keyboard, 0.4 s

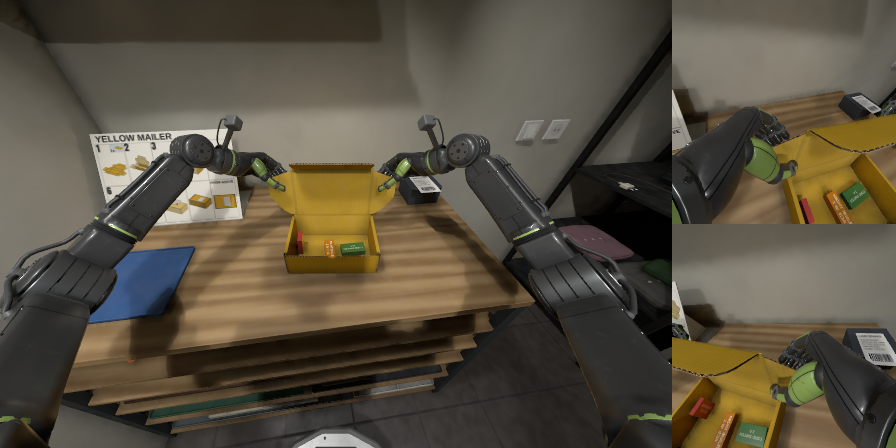R 125 314 553, -69 72 -1, 0 1 100, 35, tips 15 22 125, 21 71 125, 4 71 125, -13 72 121, -27 75 109. L -148 313 552, 69 72 1, 1 0 -100, 35, tips 15 -21 124, 21 -71 125, 4 -72 125, -13 -72 121, -28 -73 109. Base. Head 0 40. Camera 501, 0 64 76, 100 0 0

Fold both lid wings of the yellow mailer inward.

R> x14 thumb 0 5 0 index 0 -5 0 middle 0 -6 0 ring 0 -6 0 little 0 -5 0 L> x13 thumb 0 -3 0 index 0 5 0 middle 0 6 0 ring 0 6 0 little 0 5 0
